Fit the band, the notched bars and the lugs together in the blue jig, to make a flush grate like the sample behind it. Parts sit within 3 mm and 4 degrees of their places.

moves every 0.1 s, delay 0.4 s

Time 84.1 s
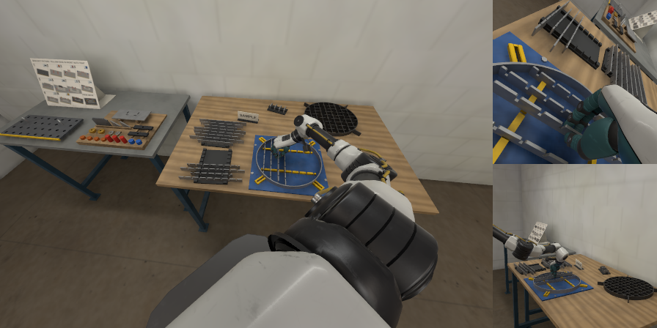C554 R545668386497600503401496514000t515539624i523553625m506554625r490543556l478542551e585598308 E462552

R499502499500500500500
R500500499
hold
hold
R499499499t501510497i499493498m500496499
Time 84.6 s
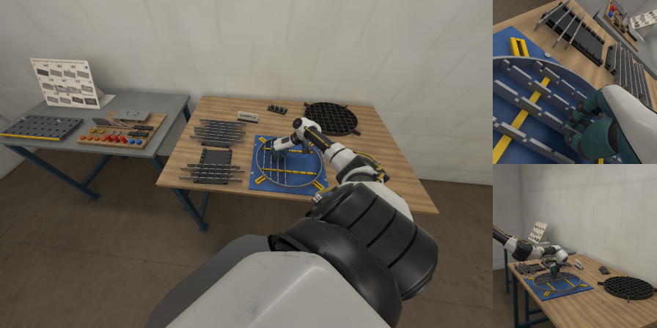C554 R545671386497600503401496514000t515539624i523553625m506554625r490543556l478542551e582601308 E462552

Rt500503499i500498499m500498499
Rt500499500i500501500m500501500
Rt500497500i500504500m500503500
Rt500496500i499505500m500505500
hold
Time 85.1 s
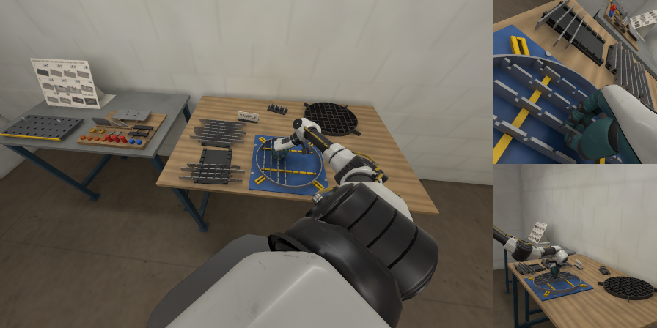C554 R545672386497600503401496513000t515539624i524553626m506554625r490543556l478542551e582601309 E462552

hold
hold
Rm500503501
hold
hold
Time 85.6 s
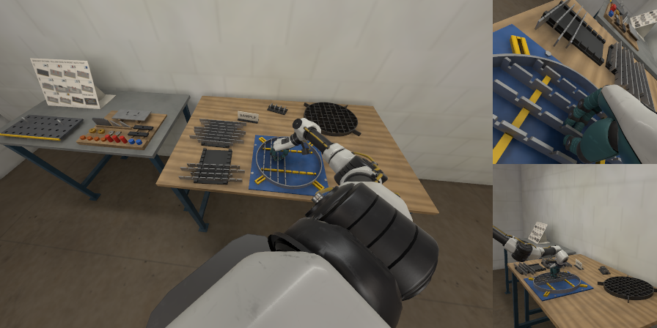C554 R545672386497600503401496514008t514534624i523558626m506557624r490543556l478542551e582601309 E462552

R499493499m500504501
R499487499
R499479499
R499476499500501500500i500502500m499500500r500499502l500500502
R496476499500504500500m500499500r500498504
R493481499499507500500i501501500r501497505l501498505
R487488500499512500500r500499506l501499503
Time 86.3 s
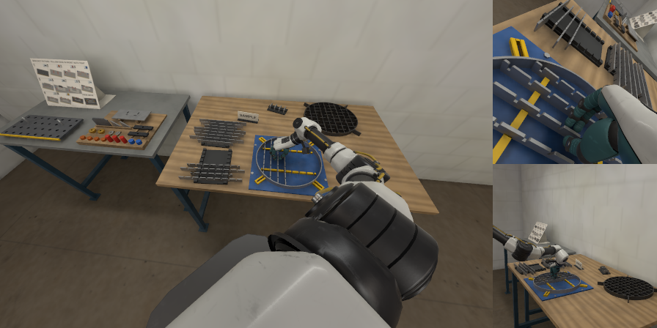C554 R545669386497600503401496514011t515534624i523559626m506561625r490543556l478542551e585598308 E462552

R482495502500516500500
R479498502500519500500r500500504l500500502
R478499501499520500500t500499500r500500502
R477498502499521500500r500500502
R477499502500521500500r500500501l500500501
